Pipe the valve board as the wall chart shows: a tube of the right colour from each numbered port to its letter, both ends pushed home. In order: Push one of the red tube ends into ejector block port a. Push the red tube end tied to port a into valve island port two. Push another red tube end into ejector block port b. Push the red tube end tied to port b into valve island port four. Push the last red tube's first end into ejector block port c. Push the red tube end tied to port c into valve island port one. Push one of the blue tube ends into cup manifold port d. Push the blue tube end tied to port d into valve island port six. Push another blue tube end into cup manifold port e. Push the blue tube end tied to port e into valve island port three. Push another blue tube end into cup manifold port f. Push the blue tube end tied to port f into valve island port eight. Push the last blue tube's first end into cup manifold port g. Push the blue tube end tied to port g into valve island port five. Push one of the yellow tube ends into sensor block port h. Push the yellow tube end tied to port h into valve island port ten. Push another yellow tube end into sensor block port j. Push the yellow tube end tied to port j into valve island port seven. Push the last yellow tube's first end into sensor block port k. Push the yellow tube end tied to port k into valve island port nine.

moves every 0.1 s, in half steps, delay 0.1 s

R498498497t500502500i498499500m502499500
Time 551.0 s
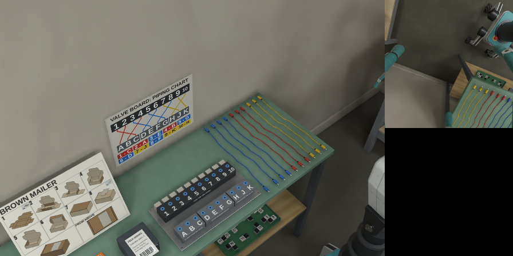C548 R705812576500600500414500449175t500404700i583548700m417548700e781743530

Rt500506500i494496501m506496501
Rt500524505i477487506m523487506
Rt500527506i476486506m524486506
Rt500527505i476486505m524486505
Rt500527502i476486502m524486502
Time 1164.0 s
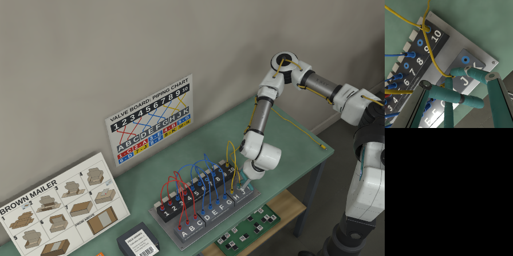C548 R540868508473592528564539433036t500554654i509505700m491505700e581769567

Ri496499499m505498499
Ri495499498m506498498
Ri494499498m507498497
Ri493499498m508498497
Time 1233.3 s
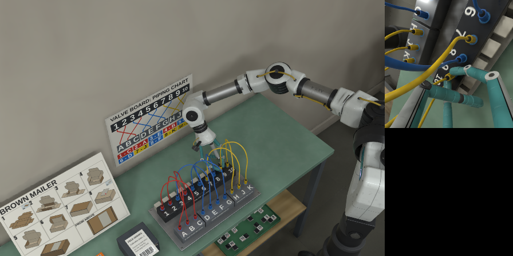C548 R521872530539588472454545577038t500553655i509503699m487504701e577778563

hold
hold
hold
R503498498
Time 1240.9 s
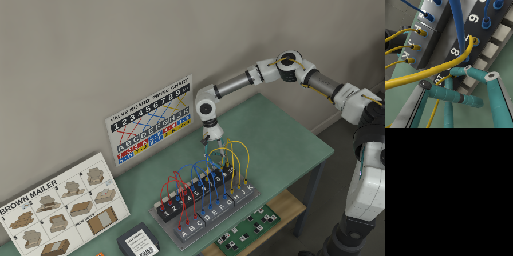C548 R523868530523592468446539575035t500553655i508504699m491504700e588773573

Ri494500498m508498497
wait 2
R501502497
R501506497
R499508498
R499508498i501503503m502501500
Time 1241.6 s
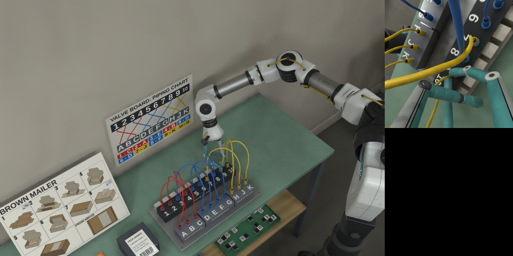C548 R522869530523592468446539575033t500553655i507502697m491503699e588773573

R499508498i501505504m503504500
R501510497i500507504m505506500
R502512499i500511505m507506500
R502512499i499512502m508506499
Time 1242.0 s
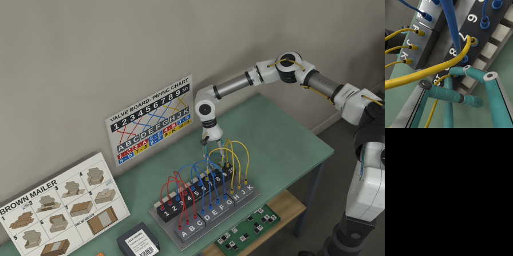C548 R522869530523592468446539575035t500553655i509503701m492504699e588773573

R502514499i496512500
R503516498500500500500
R503518498
R503520498
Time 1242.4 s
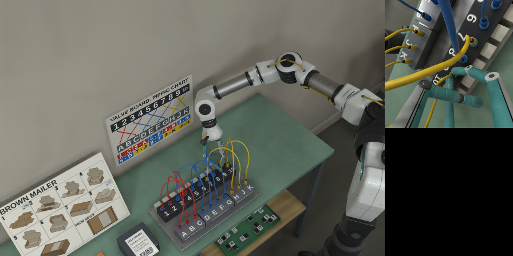C548 R522870530523592468446539575037t500553655i510506701m492506699e587774573

hold
Ri495497498m501497501
Ri493496497m501496501
R504516499i491497496m502496501
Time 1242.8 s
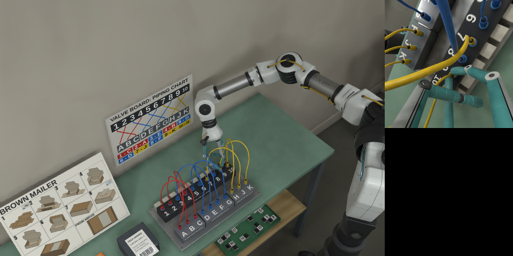C548 R522870530522592468446539575035t500553655i510502699m491502699e588774573

Ri490503498m506500500
Ri491510501m511503498
Ri508510499m496506500
Ri507509498m491508499
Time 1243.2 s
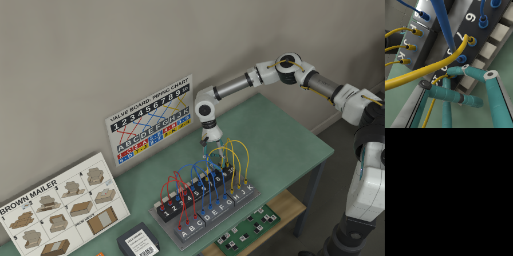C548 R522871530523592468446539575036t500553655i508500697m488504701e588775573

Ri508507498m490505498
Ri511505500m492502499
Ri506502503m500500499
R502496496i502501504m504501500
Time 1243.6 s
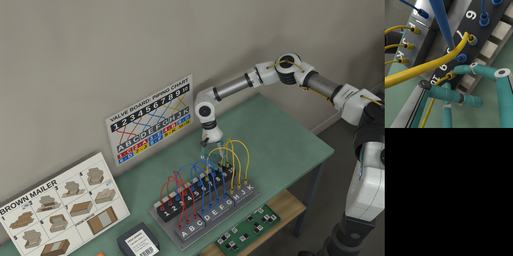C548 R522872530523592468446539575052t500553655i519509696m478509700e588775573

Ri497500503
hold
Rm501500500
hold
hold
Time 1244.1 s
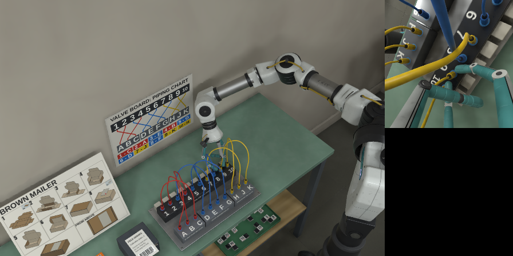C548 R522872530523592468446539575049t500553655i517509699m482509700e588775573

R502490496
R502484496
R502478496
R502480496
R502486496
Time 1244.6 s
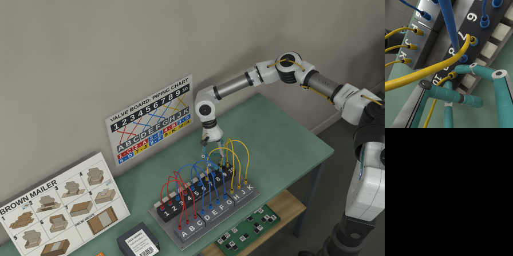C548 R522870530523592468446539575049t500553655i517509699m482509700e588774573

hold
hold
R502496499
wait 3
Ri490495501m510495500
hold
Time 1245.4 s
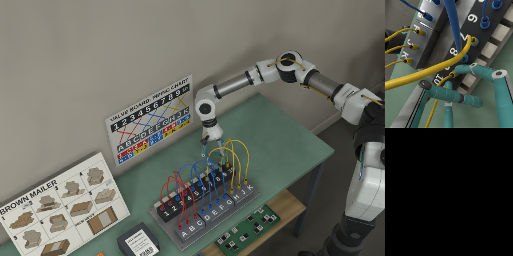C548 R522869530523592468446539575049t500553655i517509699m482509700e588773573

Ri492496500
hold
Ri498499499m502499499
Ri497499499m504498499
Ri496499498m505498498
Ri495498498m506498498
Ri494498498m507497498
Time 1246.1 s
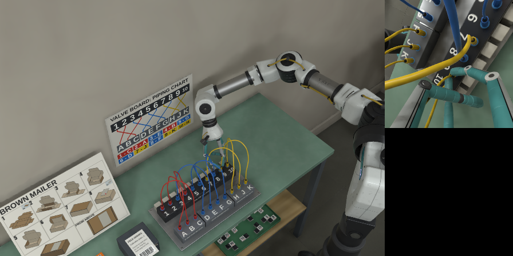C548 R522869530523592468446539575036t500553655i509505700m491505700e588773573

Ri493498497m508497497
Ri492498497m509497497
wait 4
R499496496
hold
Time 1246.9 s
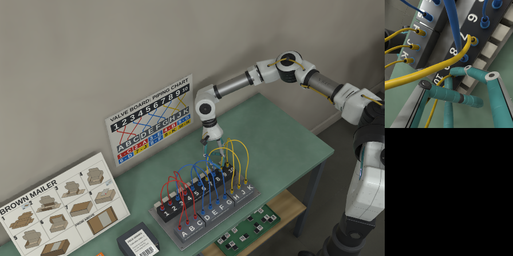C548 R522869530523592468446539575035t500553655i509504700m492504700e588773573

hold
hold
hold
R501500497501500502500
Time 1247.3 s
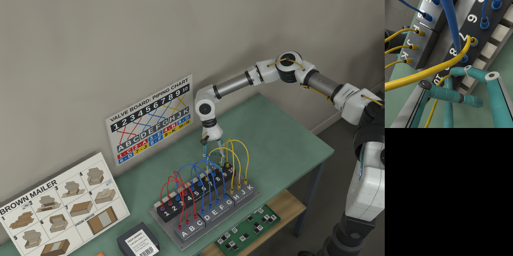C548 R522869530523592468446539575035t500553655i509504700m491504700e588773573

R501504497
R501506497
R501508497
R501508497
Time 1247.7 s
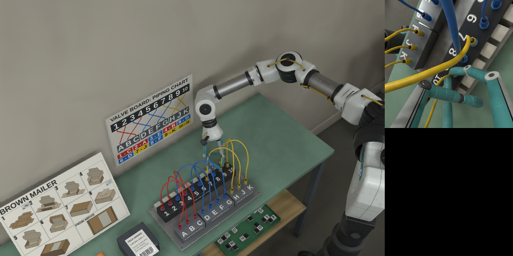C548 R522870530522592468446539575034t500553655i509502699m491502699e588774573

R501510497i498503501m503503500
R501510497i497505502m504506501
R501512497i496508502m506509500
R502514499i495509502m507512501
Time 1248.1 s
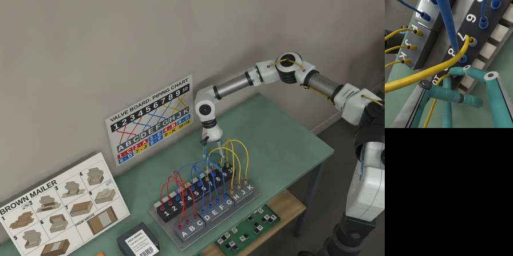C548 R522870530522592468446539575035t500553655i508503700m491502699e588774573

R502516499i495509500m509514500
Ri495509499m511515500
R502516499
hold
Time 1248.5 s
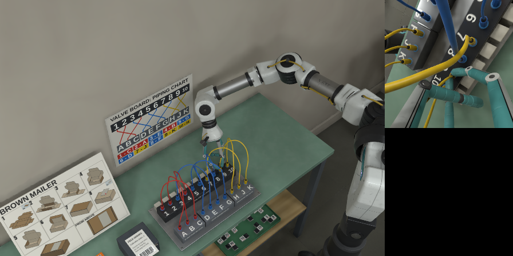C548 R522870530522592468446539575037t500553655i509508700m491507700e588774573

hold
R502506499
R502500496
R502498496
hold
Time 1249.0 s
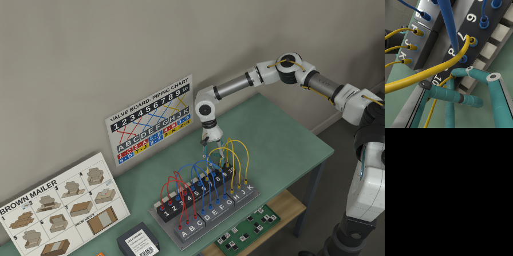C548 R522870530523592468446539575039t500553655i509510700m492509701e588774573

Ri498492498m501493498
Ri497486497m502487496
Ri496482496m503482495
Ri495487496m505486495
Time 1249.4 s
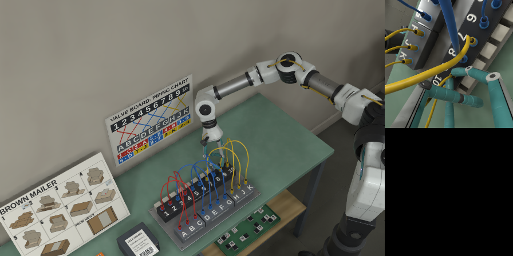C548 R522870530523592468446539575034t500553655i508500699m491501699e588774573

Ri498500500m504497499
Ri509514503m492513503
Ri511516503m489517504
Ri510512501
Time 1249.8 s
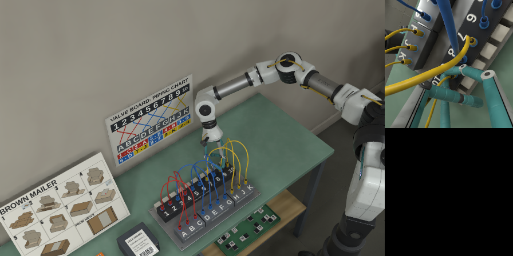C548 R522870530522592468446539575035t500553655i510502699m491500698e588774573

Ri505505500m495506501
hold
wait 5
R503494498
R503492498
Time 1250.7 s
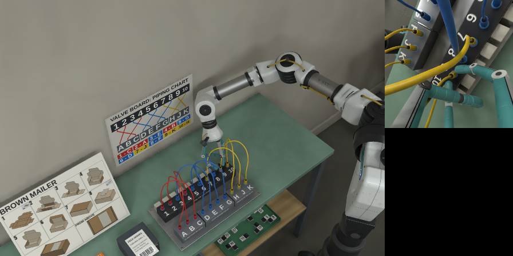C548 R522870530522592468446539575048t500553655i517509699m483510700e588774573

hold
hold
hold
R502498496499502498500
hold
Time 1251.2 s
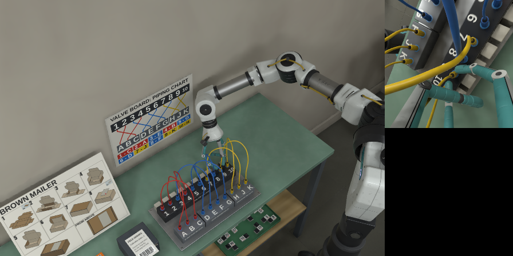C548 R522870530522592468446539575048t500553655i517509699m483510700e588774573

hold
hold
Ri490495500m509495500
hold
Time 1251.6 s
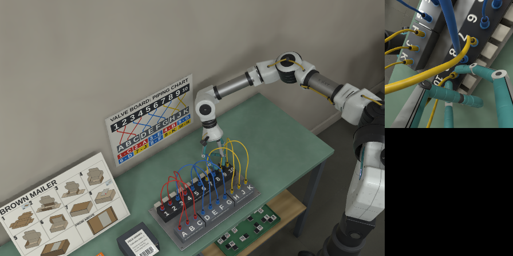C548 R522870530523592468447540575048t500553655i517509699m483510700e588774573

Ri492496500
hold
Ri498499500m502499500
Ri497498500m503498499
Ri496497500m505498499
Ri496497499m506498498
Ri495498498m507498498
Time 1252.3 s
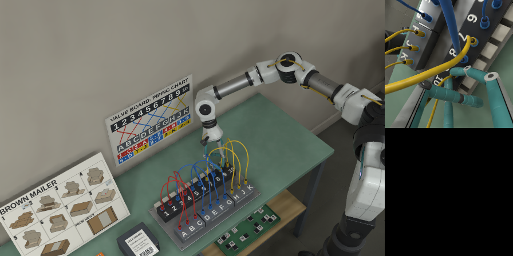C548 R522870530523592468447540575034t500553655i508503700m491504700e588774573

Ri495500497m508499497
Ri495502497
Ri496504497m509499496
hold
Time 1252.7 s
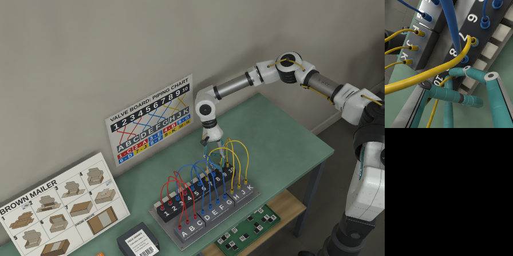C548 R522870530523592468447540575032t500553655i506504698m495503698e588774573

Ri502501502m497503502
Ri502500504m494504504
Ri501498504m491505505
Ri500499501m493504503
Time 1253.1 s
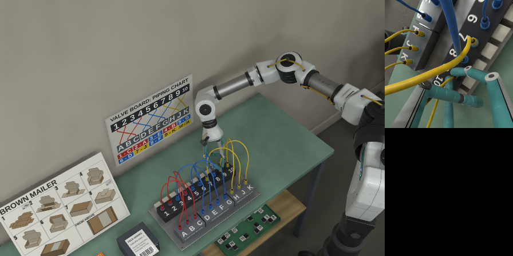C548 R522870530523592468447540575036t500553655i509505701m491505701e588774573

Ri499500499m498501500
R501498497i499500498m504498498
Rm505497497
Rm504497498
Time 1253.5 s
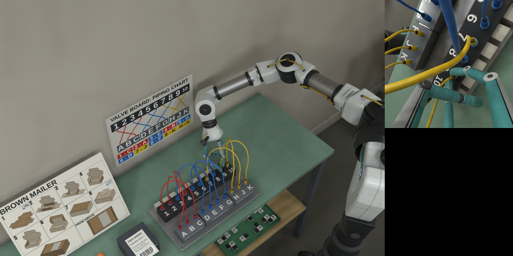C548 R522870530523592468447540575037t500553655i508504700m489506701e588774573

Rm504498498
Rm505498498
R502500499m507498498
R502502499m508498498
R502506499
